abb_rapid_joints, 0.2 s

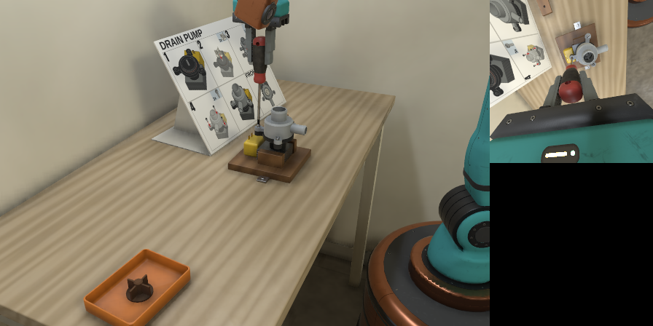R joints -5 -4 95 0 89 -62, 610 49 251, 0 0 -100, -92 38 0, 32. Camera 508 1040 526, 12 -87 -48, -99 -13 0
MoveAbsJ [-5.2,-4.4,94.8,-0.2,89.4,-62.3], vmax, fine, tool0;
g_MoveTo 31.9;

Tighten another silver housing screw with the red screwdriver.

MoveAbsJ [-5.4,-4.5,95.2,-0.2,89.4,-24.3], vmax, fine, tool0;
g_MoveTo 21.8;
